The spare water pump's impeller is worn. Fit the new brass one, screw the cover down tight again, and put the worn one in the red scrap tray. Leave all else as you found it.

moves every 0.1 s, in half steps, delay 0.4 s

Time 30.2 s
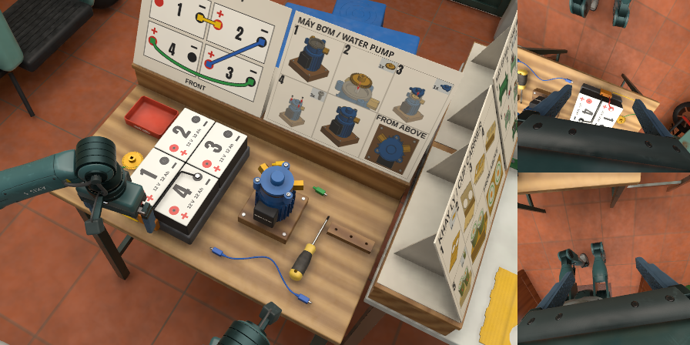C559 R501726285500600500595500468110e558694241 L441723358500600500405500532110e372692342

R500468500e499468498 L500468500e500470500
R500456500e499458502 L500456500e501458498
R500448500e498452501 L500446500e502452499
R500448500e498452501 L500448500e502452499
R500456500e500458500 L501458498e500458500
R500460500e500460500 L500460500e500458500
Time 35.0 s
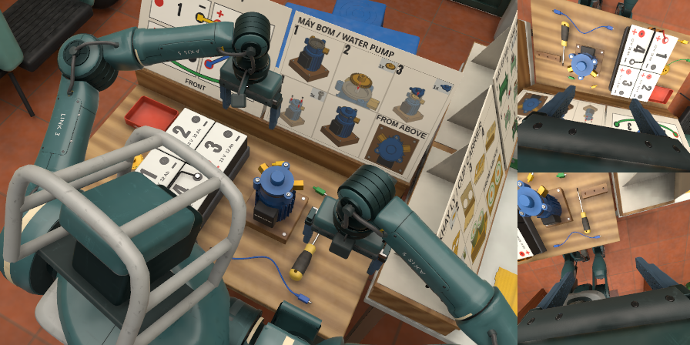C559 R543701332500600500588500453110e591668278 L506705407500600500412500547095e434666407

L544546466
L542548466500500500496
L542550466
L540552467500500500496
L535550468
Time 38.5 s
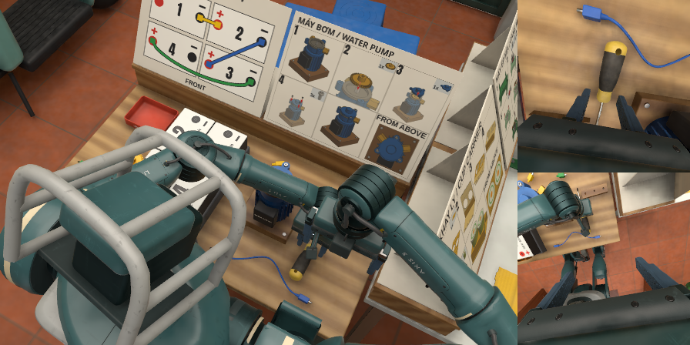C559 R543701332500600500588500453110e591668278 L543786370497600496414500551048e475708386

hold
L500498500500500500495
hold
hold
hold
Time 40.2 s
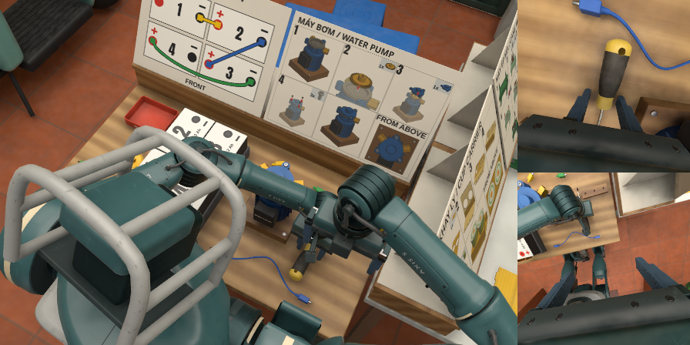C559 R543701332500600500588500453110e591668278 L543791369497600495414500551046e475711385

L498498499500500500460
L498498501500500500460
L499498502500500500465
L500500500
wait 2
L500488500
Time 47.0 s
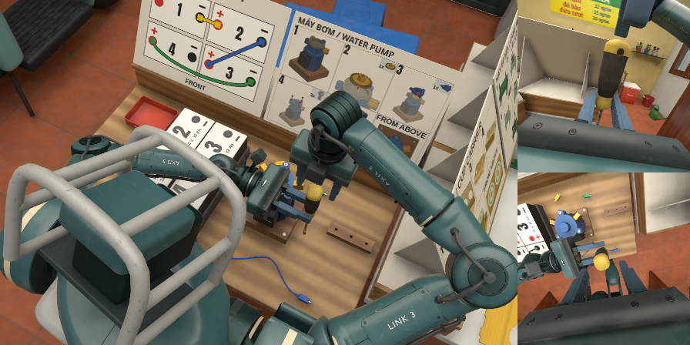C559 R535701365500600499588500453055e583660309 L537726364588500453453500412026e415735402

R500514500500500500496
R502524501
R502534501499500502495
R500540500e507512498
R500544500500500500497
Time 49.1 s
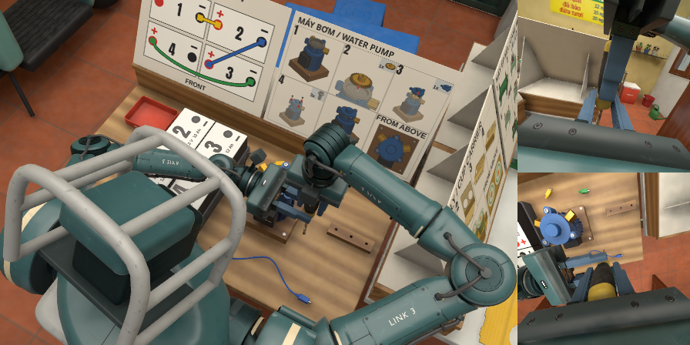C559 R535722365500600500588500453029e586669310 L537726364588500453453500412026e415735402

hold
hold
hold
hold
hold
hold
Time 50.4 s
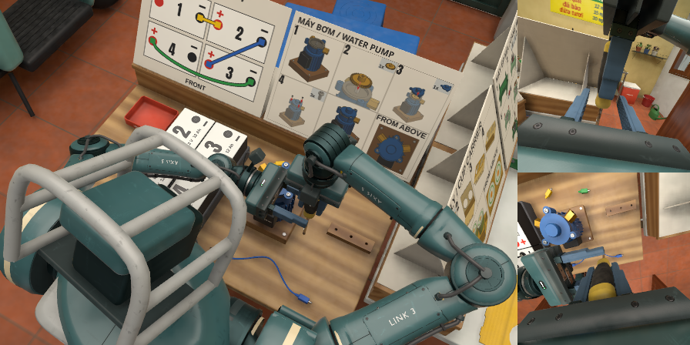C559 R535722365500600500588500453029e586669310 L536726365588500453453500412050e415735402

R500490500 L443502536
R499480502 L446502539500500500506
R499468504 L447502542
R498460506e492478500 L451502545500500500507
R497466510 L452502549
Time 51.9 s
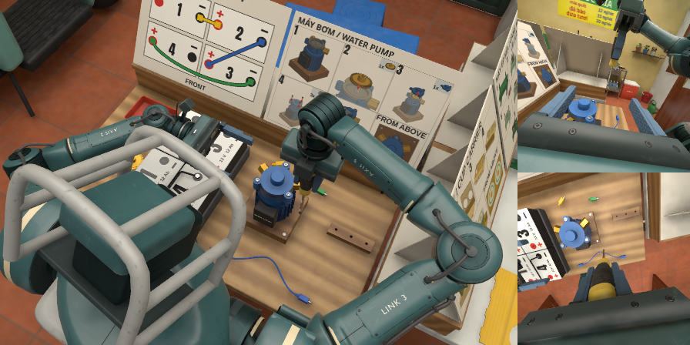C559 R532713375500600500588500453029e581664317 L498728400588500453453500412096e382734393

R491500527 L488502530
R496500514 L494502515
hold
R498500499
hold
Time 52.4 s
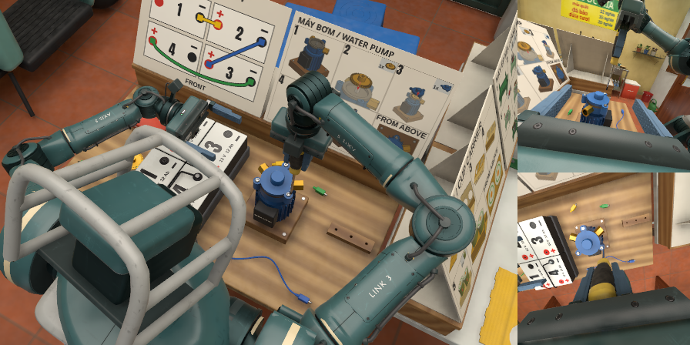C559 R527714387500600500588500453029e574664328 L491730415588500453453500412110e383732394

R500500500
R500502500
R500504500
R498506499
R498506499
hold
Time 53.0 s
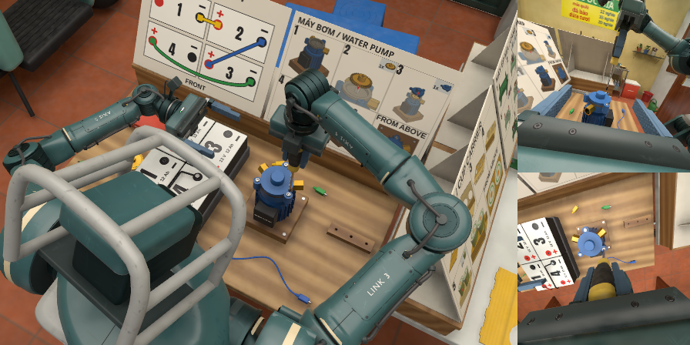C559 R527714388500600501588500453029e573664329 L491730415588500453453500412110e383732394

hold
hold
hold
hold
hold
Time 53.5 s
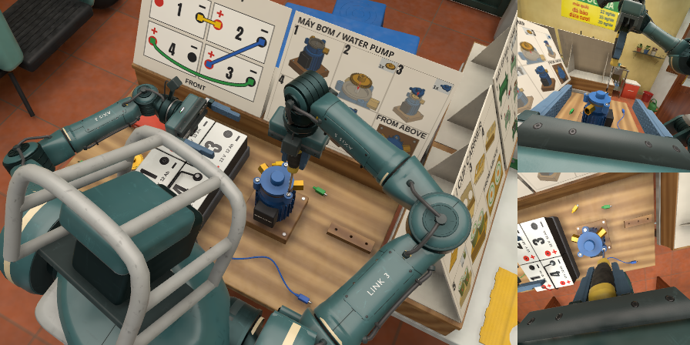C559 R527715388500600501588500453029e573665329 L490730415588500453453500412110e383732394

hold
hold
R500498500
Re496492499
R500496500
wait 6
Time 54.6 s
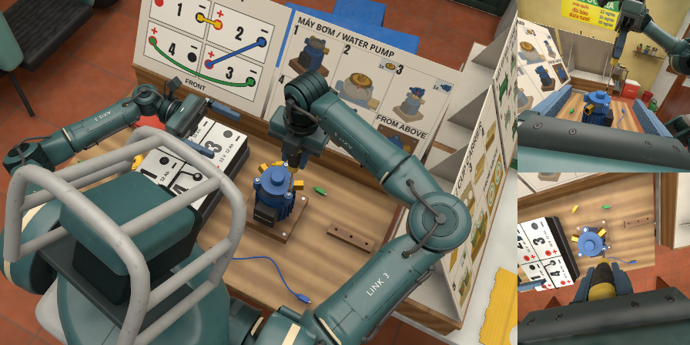C559 R527715388500600501588500453029e573664328 L491730415588500453453500412110e383732395

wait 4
R498500499
R498502499
R500504500
R500504500
R500504500
R500504500
R500504500
hold
R500504500
hold
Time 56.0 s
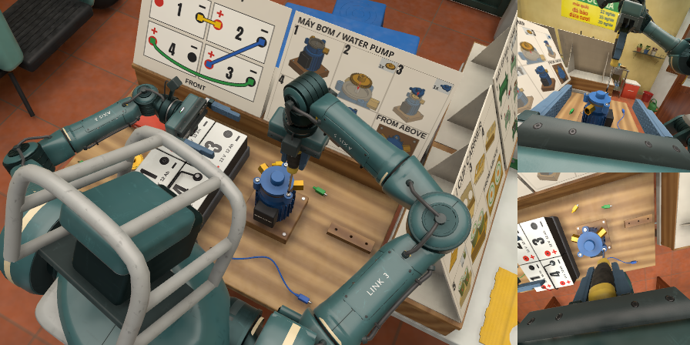C559 R527716388500600501588500453029e573664329 L490730415588500453453500412110e383732394

R500504500
hold
R500504500
hold
hold
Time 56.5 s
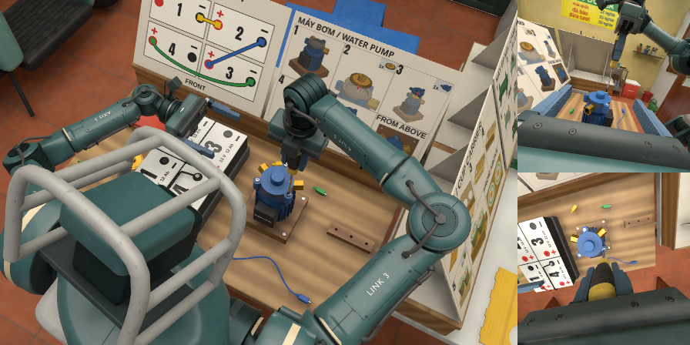C559 R527716388500600500588500453029e573665329 L491730415588500453453500412110e383732395

R499502502
R500500500
hold
hold
hold
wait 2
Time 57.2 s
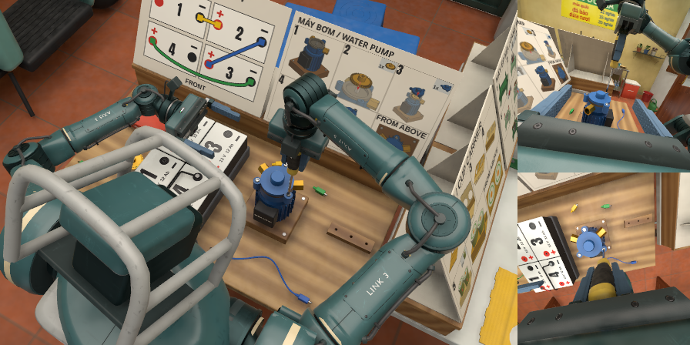C559 R527717388500600500588500453029e573665329 L490730415588500453453500412110e383732394

R500502500
R500504500
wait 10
R499504502
hold
R501504502
hold
hold
R500504500
hold
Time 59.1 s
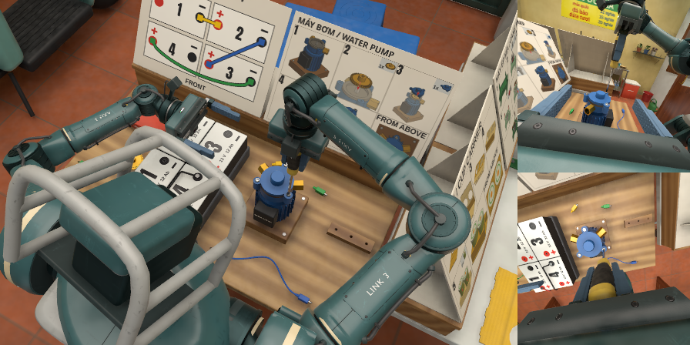C559 R527717388500600500588500453029e573665329 L490730415588500453453500412110e383732395

hold
hold
R499504502
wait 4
R500504500
hold
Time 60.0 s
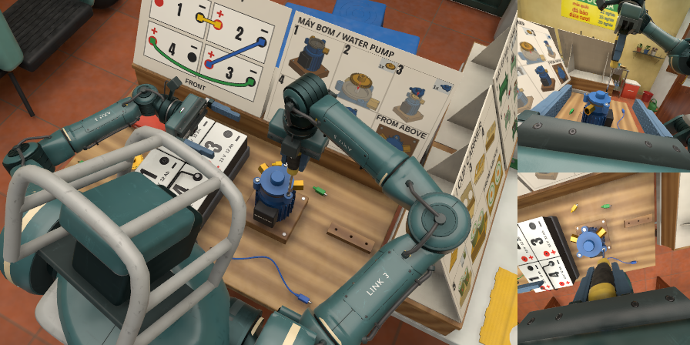C559 R527717388500600500588500453029e573665329 L490730415588500453453500412110e383732395

hold
R502504501
hold
hold
hold
hold
R500504500
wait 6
R500498500
hold
R500496500
R500494500
hold
hold
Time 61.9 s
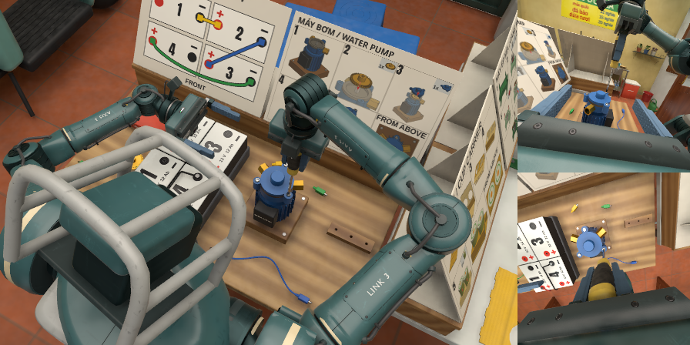C559 R527716388500600501588500453029e573665328 L491730415588500453453500412110e383732394

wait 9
R499498502
hold
hold
R500500500
hold
hold
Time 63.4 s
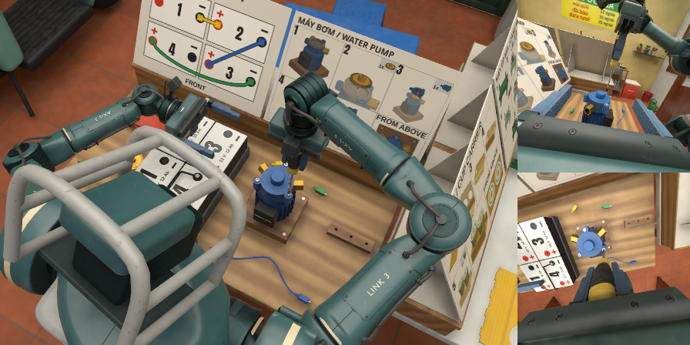C559 R527716388500600501588500453029e573665328 L491730415588500453453500412110e383732395

hold
hold
hold
R500498500
R500496500
R500494500
R500494500
R500494500
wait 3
R501500498502520501500
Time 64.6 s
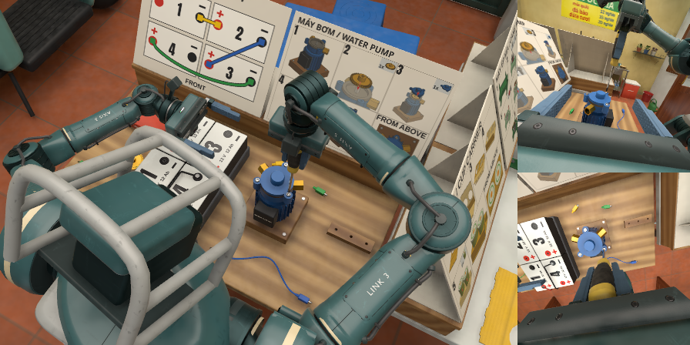C559 R527715388500600501588500453029e573664328 L491730415588500453453500412110e383732395

R501500498502554501500
R500500500500578500500
R500500500500586500500e490480497
R500500500500586500500
R498498499500586500500
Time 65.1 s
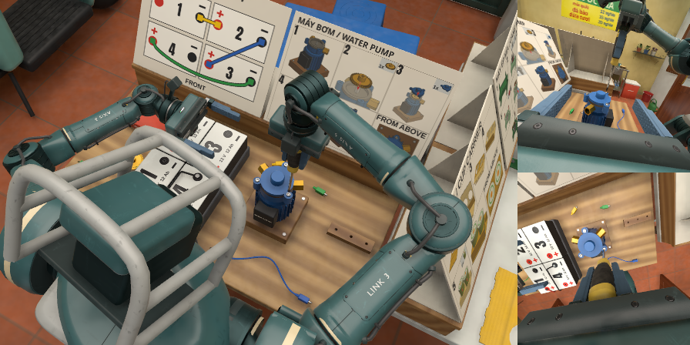C559 R527714388500600501583501444029e573664328 L491730415588500453453500412110e383732395

R498498499500586500500
R500500500500586500500e491478495
R500500500500586500500
R499498502500586500500
R500500500500588500500
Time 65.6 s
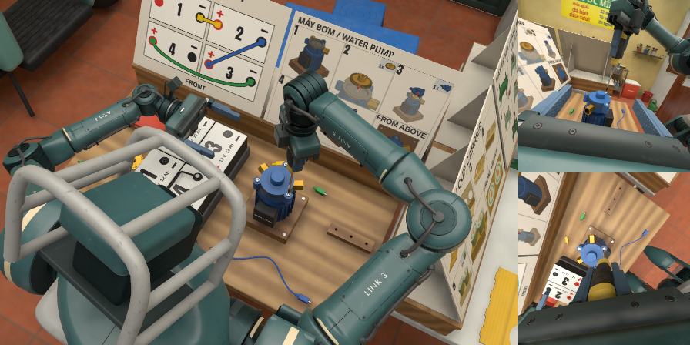C559 R527714388501600501518501402029e572660327 L491730415588500453453500412110e383732395

R501498498502588501500e490478491
R501500496502586501500
R500498500500586500500
R500500500500588500500
R499498502500588500500e483476493
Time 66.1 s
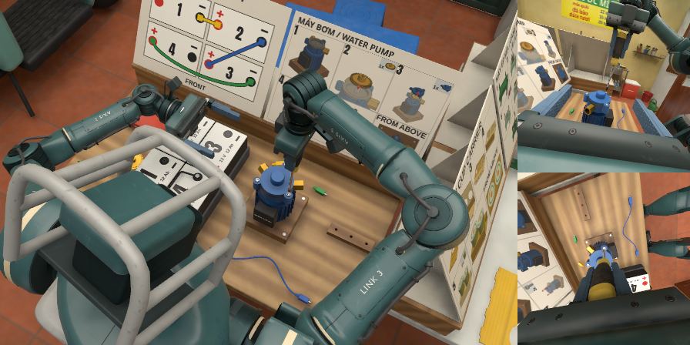C559 R527714388501600500436501423029e569654326 L491730415588500453453500412110e383732394

R500500500500588500500
R500498500500586500500
R500500500500586500500
R500500500500586500500e481476493
R499500502500566500500
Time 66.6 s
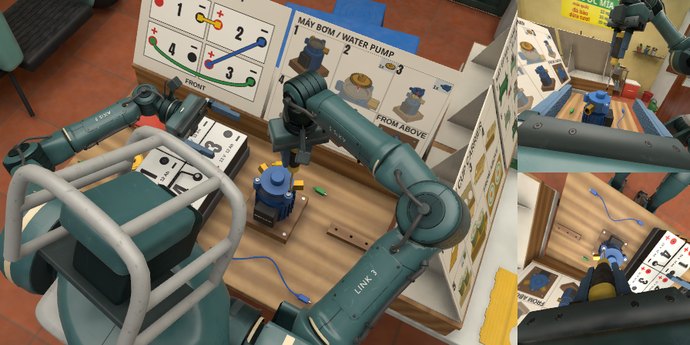C559 R527714388501600500401501486029e566649325 L491730415588500453453500412110e383732394

R498500499500534500500
hold
hold
hold
hold
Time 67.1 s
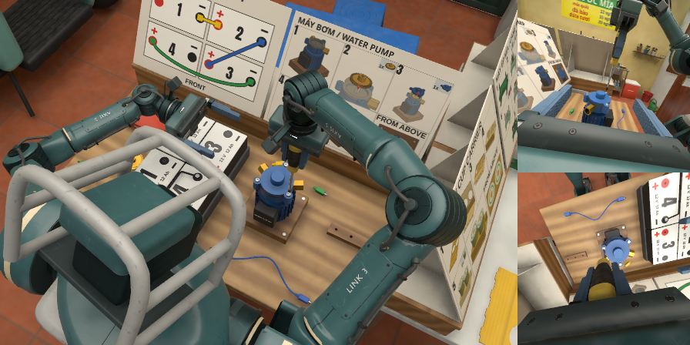C559 R527714388500600499415501552029e561644323 L490730415588500453453500412110e383732395

hold
R500502500
R500504500
R500506500
R500506500
R500506500
R500506500
R500506500
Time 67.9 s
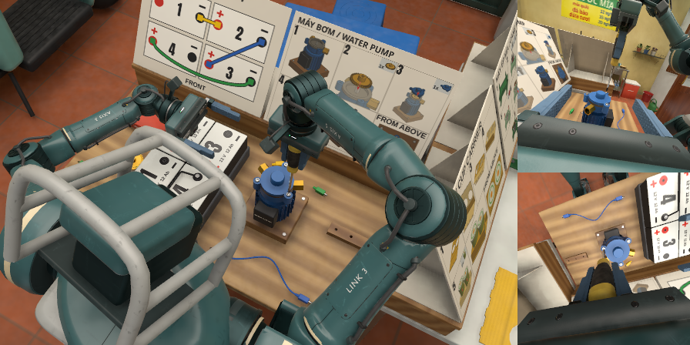C559 R527715388500600499415501553029e561644323 L491730415588500453453500412110e383732395

R500506500
R502506501
hold
hold
R500500500
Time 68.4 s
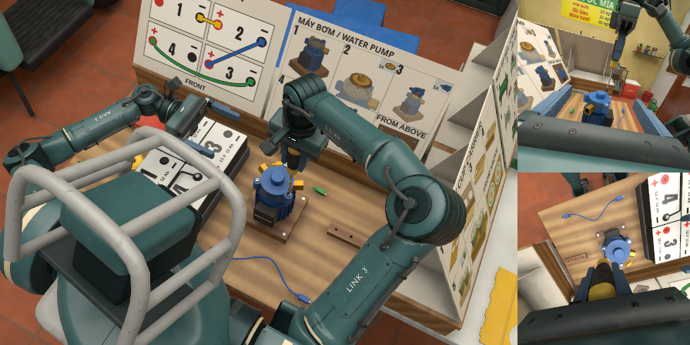C559 R527717388500600499415501553029e561644324 L491730415588500453453500412110e383732395

hold
hold
hold
hold
hold
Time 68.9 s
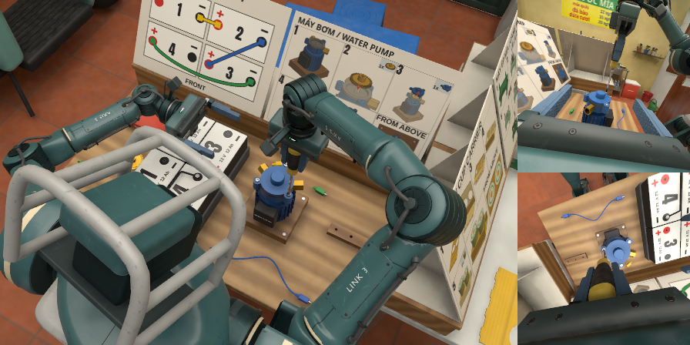C559 R527717388500600499415501553029e562645324 L490730415588500453453500412110e383732394

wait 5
R500502500
hold
R500504500
R500504500500496500500
R500504500500490500500
R500504500500484500500
R500504500500484500500
R500504500500484500500
R500504500500484500500
R500504500500482500500
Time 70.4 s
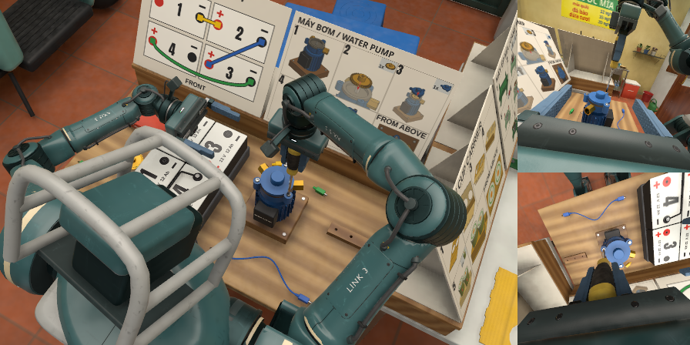C559 R527717388500600499412501548029e562645324 L490730415588500453453500412110e383732394

R500504500500482500500
R500504500500484500500
R500504500500484500500
R500504500500482500500
R500504500500482500500
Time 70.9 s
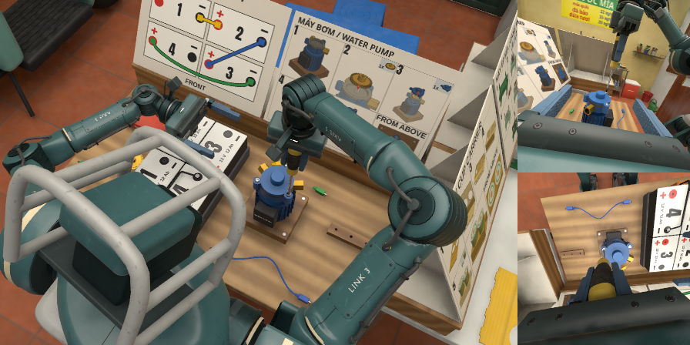C559 R527717388501600499406501535029e563646324 L490730415588500453453500412110e383732394

R502504501499484502500
R502504501499484502500
R500504500500482500500
R500504500500482500500
R500504500500484500500
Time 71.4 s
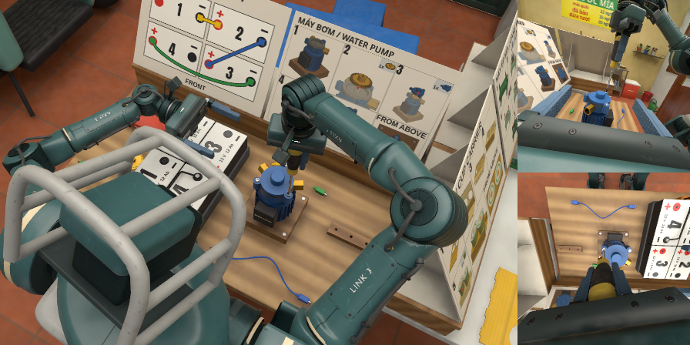C559 R527717388501600499402501520029e564647325 L490730415588500453453500412110e383732395

R500504500500484500500
R500504500500484500500
R500504500500482500500
R500504500500482500500
R500504500500484500500
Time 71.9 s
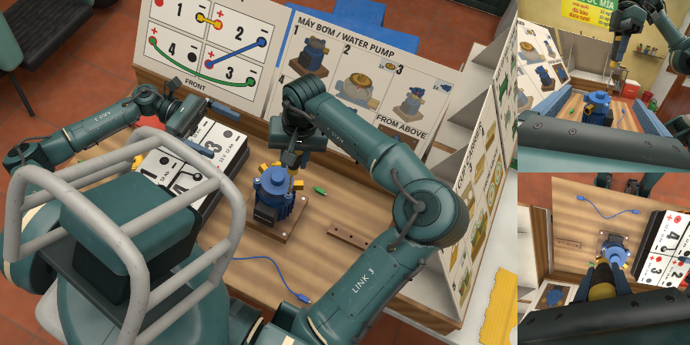C559 R527717388501600499400501506029e565648325 L490730415588500453453500412110e383732395

R500504500500484500500
R500504500500482500500
R500504500500482500500
R500504500500484500500
R500504500500484500500
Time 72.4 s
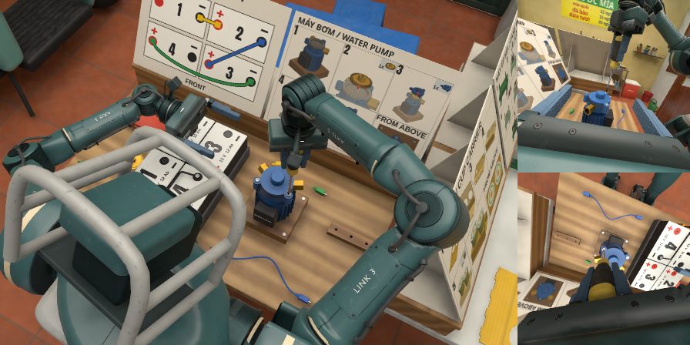C559 R527717388501600499400501491029e566650325 L490730415588500453453500412110e383732395

R500504500500482500500
R500504500500482500500
R504504501499484502500
R504504501499484502500
R500504500500482500500
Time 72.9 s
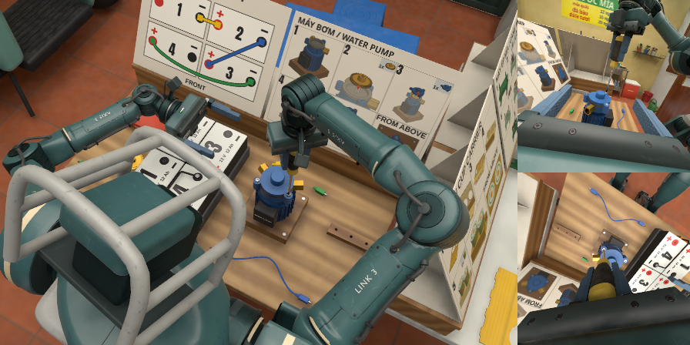C559 R527717388501600500403501475029e566651325 L490730415588500453453500412110e383732395

R498504499501482498500
R502504501500484500500
R500504500500484500500
R500504500500484500500
R502504501500482500500
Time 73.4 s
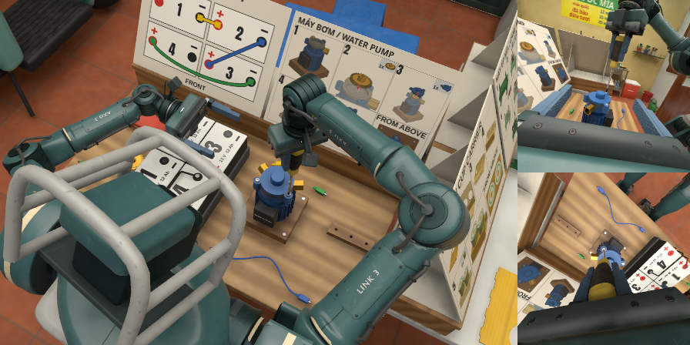C559 R527717388501600500408501460029e567652326 L490730415588500453453500412110e383732395

R502504501500482500500
R502504501500484500500
R502504501500484500500
R502504501500484500500
R498504499501484498500
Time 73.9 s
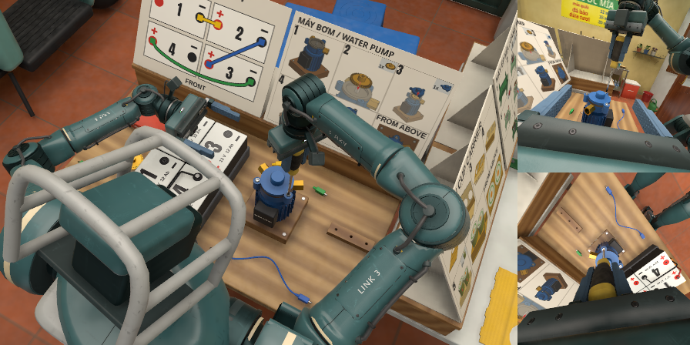C559 R527717388501600500415500447029e568653326 L490730415588500453453500412110e383732395

R498504499501482498500
R502504501500482500500
R500504500500484500500
R502504501500484500500
R501504502500482500500
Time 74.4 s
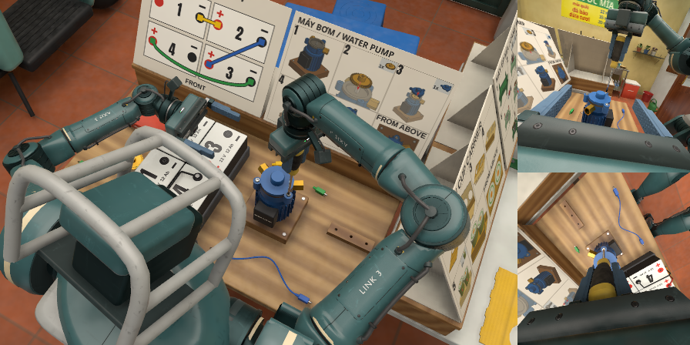C559 R527717388502600500425501434029e569655326 L490730415588500453453500412110e383732395

R502504501500482500500
R501504502500484500500
R501504502500484500500
R501504502500484500500
R499504498502482499500
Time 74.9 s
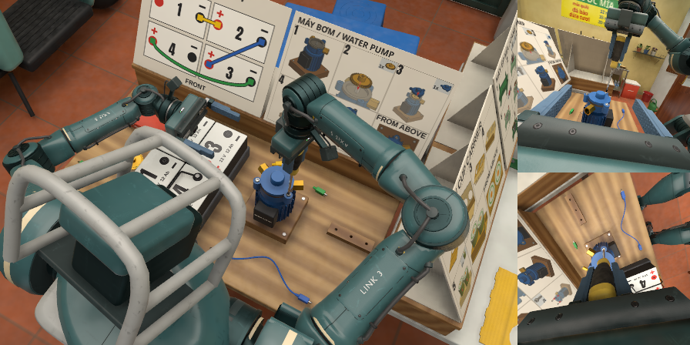C559 R527717388501600500436500423029e570656327 L490730415588500453453500412110e383732394

R499504498502482499500
R501504502500484500500
R503504503499484502500
R501504502500482500500
R498504501501482498500
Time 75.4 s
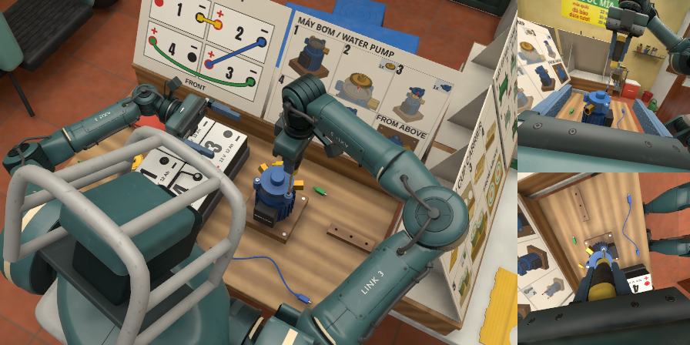C559 R527717388501600500448501415029e570657327 L490730415588500453453500412110e383732395

R498504501501484498500
R502504499502484501500
R504504501501484502500
R499504502500484500500
R498504501501482498500
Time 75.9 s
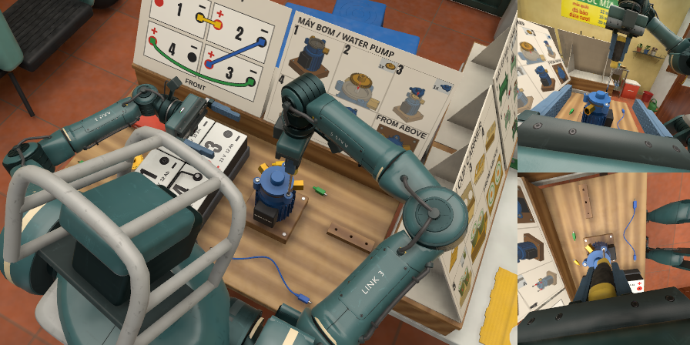C559 R526717388502600500461500408029e570658327 L490730415588500453453500412110e383732395

R502504501502482501500
R504504501501484502500
R499504502500484500500
R498504501501482498500
R501504502500482500500
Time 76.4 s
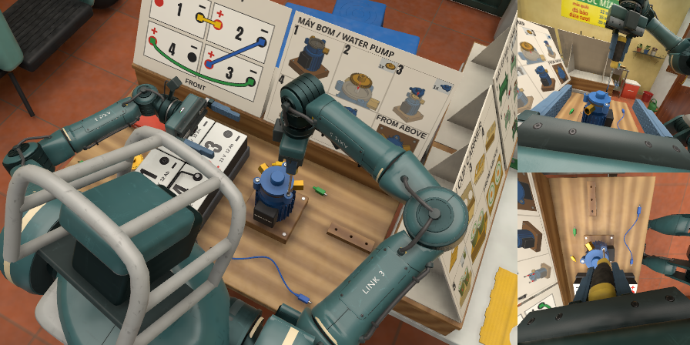C559 R526717388502600500476501403029e571659328 L490730415588500453453500412110e383732395

R500504500502484501500
R500504500502484501500
R499504502500482500500
R499504502500482500500
R499504502500484500500
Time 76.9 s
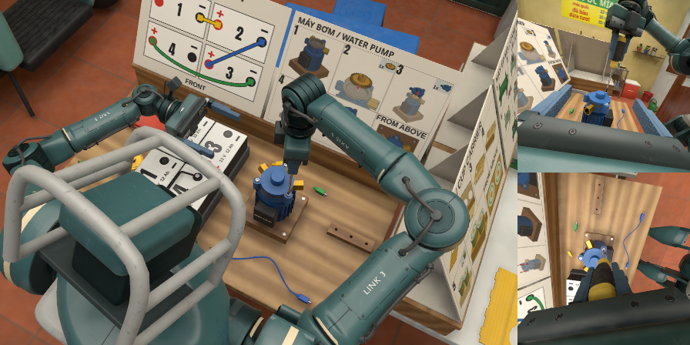C559 R527717388501600500490500400029e571660328 L490730415588500453453500412110e383732395

R500504500502484501500
R500504500502484501500
R500504500502482501500
R499504502500482500500
R499504502500482500500
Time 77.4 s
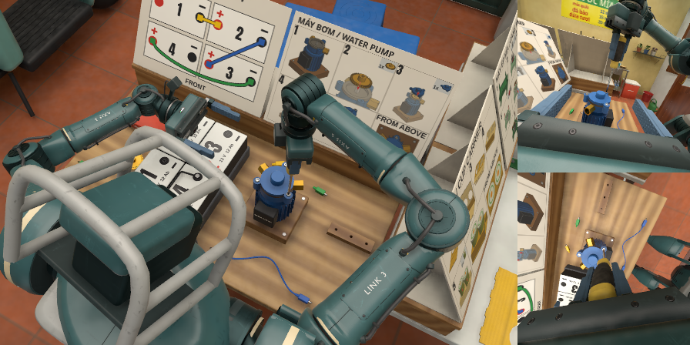C559 R527717388501600500507500400029e572661328 L490730415588500453453500412110e383732395

R499504502500484500500
R500504500502484501500
R500504500502482501500
R499504502500482500500
R499504502500484500500
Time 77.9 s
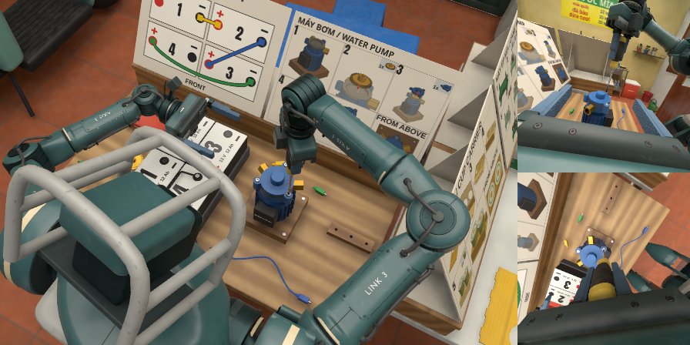C559 R526717388501600500521500402029e572662328 L490730415588500453453500412110e383732395

R499504502500484500500
R500504500502482501500
R500504500502482501500
R499504502500484500500
R501504502499484502500
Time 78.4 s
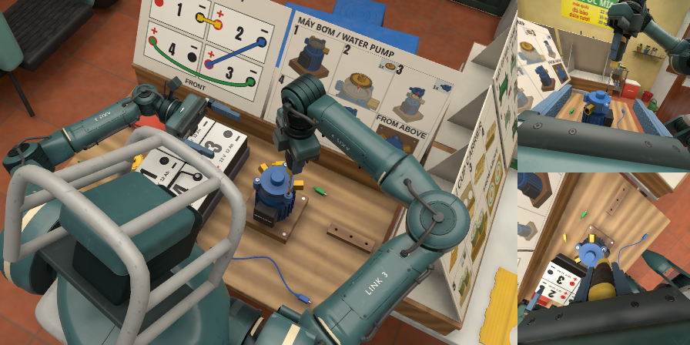C559 R526717388501600500536500407029e572663329 L490730415588500453453500412110e383732395

R499504502500482500500
R500504500502482501500
R500504500502484501500
R500504500502484501500
R499504502500484500500
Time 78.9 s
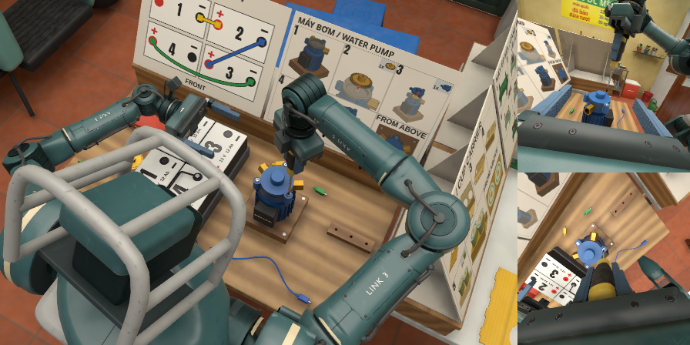C559 R527717388501600500549500413029e573664329 L490730415588500453453500412110e383732395

R499504502500482500500
R499504502500482500500
R500504500502484501500
R500504500502484501500
R501504502499482502500
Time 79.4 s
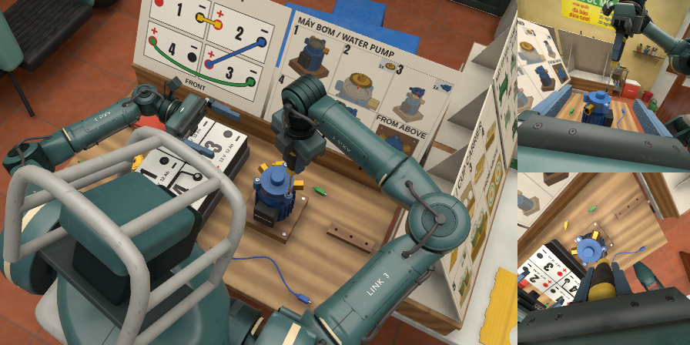C559 R526717388501600501562500421029e573665329 L490730415588500453453500412110e383732395

R501504502499482502500
R500504500502484501500
R500504500502484501500
R499504502500482500500
R499504502500482500500
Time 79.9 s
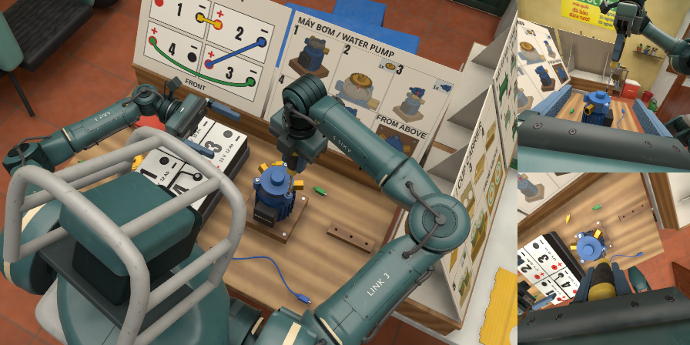C559 R527717388500600500574500433029e574667329 L490730415588500453453500412110e383732395

R500504500502484501500
R500504500502484501500
R499504502500482500500
R499504502500482500500
R499504502500484500500
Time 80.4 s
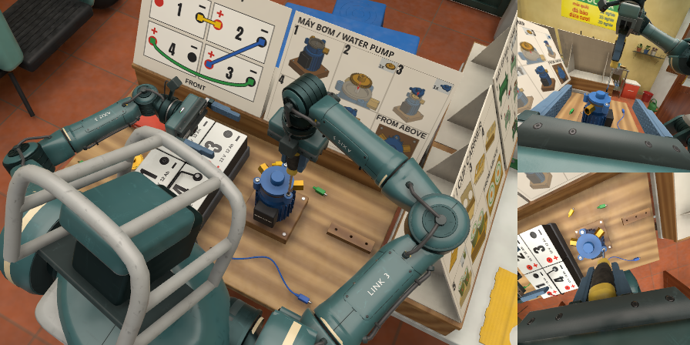C559 R527717388501600501583500444029e574667329 L490730415588500453453500412110e383732395

R500504500502484501500
R500504500502486501500
hold
hold
R500500500500500500500
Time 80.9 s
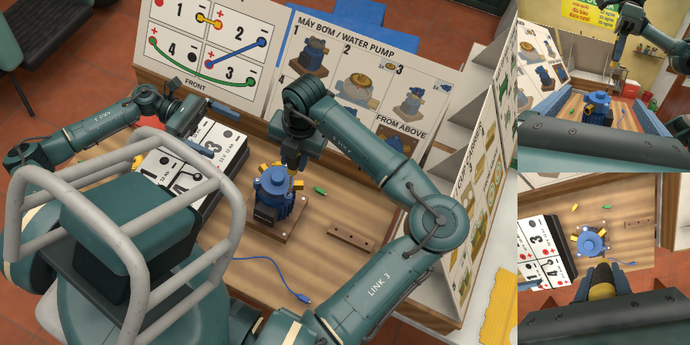C559 R526717388501600501590500457029e574668330 L490730415588500453453500412110e383732395

R500498500
R500496500
R500492500
R500492500
hold
R500498500
hold
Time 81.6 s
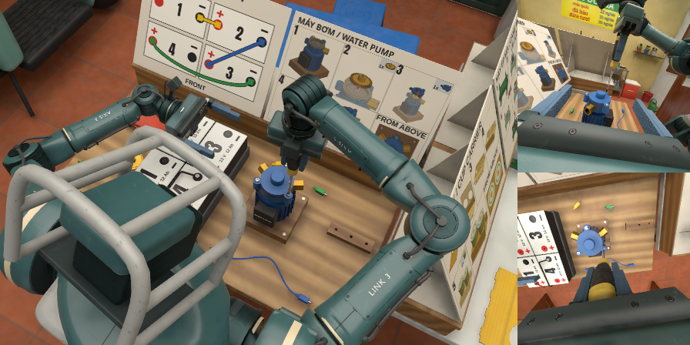C559 R527716388501600501592500461029e574668330 L491730415588500453453500412110e383732395

R502500501499506502500
R502500501499536502500
R500500500500570500500
R500498500500586500500
R500498500500588500500e495480495
R500500500500588500500
